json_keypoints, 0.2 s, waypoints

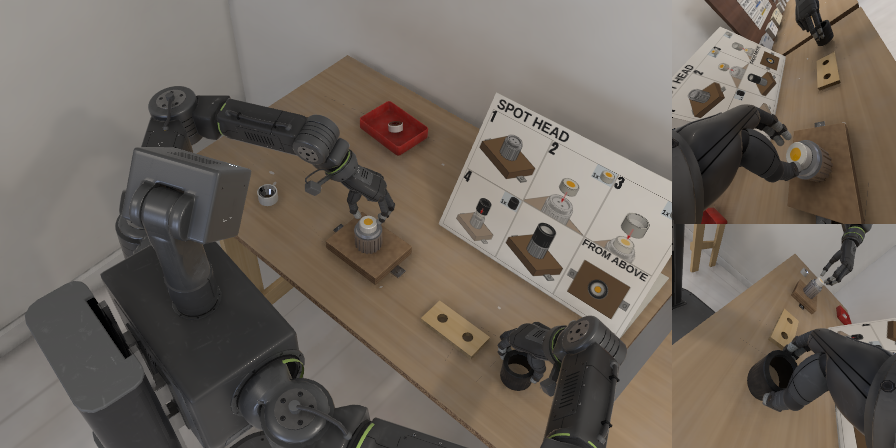R 474 -273 53, 0 0 -100, 0 100 0, 48, tips 13 8 104, 19 70 105, 6 69 105, -8 36 47, -18 35 43. L 465 120 109, 0 0 -100, -64 77 0, 31, tips 12 -17 104, 20 -61 105, 5 -61 105, -8 -33 56, -18 -32 50. Base. Camera -114 -587 1156, 37 53 -76, 78 -62 -5
{"right": {"points": [474.5, -273.6, 172.7, 474.5, -307.7, 52.6, 474.4, -239.2, 52.7], "thumb": [12.7, 8.3, 104.4], "index": [19.2, 70.2, 105.1], "middle": [5.6, 68.5, 104.8], "ring": [-8.4, 36.0, 47.1], "little": [-18.2, 35.0, 42.5]}, "left": {"points": [464.8, 120.1, 229.3, 448.6, 139.6, 109.3, 481.3, 100.6, 109.3], "thumb": [12.1, -17.4, 104.4], "index": [19.6, -60.7, 105.3], "middle": [4.8, -61.1, 105.2], "ring": [-8.1, -33.4, 55.8], "little": [-17.8, -32.5, 49.8]}, "base": [0.0, 0.0, 0.000]}

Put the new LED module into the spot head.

{"right": {"points": [474.6, -273.8, 172.6, 474.6, -300.2, 52.6, 474.6, -246.9, 52.7], "thumb": [13.6, 30.4, 101.2], "index": [18.9, 60.1, 104.6], "middle": [5.3, 56.7, 101.9], "ring": [-8.6, 35.4, 47.0], "little": [-17.9, 35.0, 42.4]}, "left": {"points": [464.8, 120.0, 229.2, 453.4, 133.8, 109.2, 476.4, 106.4, 109.2], "thumb": [12.2, -24.6, 104.4], "index": [19.6, -54.9, 105.2], "middle": [4.8, -55.3, 105.2], "ring": [-8.2, -33.3, 55.9], "little": [-17.7, -32.5, 49.9]}, "base": [-0.1, -0.1, 0.000]}
